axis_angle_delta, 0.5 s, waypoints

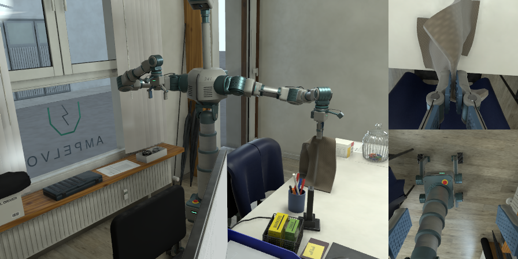R 361 -129 1174, 0 0 -100, 0 -100 0, 96. L 206 754 1011, -1 0 -100, 99 -13 -1, 4. Base. Camera 1949 1033 1539, -83 -48 -27, -49 87 -4

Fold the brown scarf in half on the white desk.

right position: 0.0 0.0 0.0
left position: 2.9 -0.3 6.0; gripper: 0.0
base: 0.0 0.0 0.0
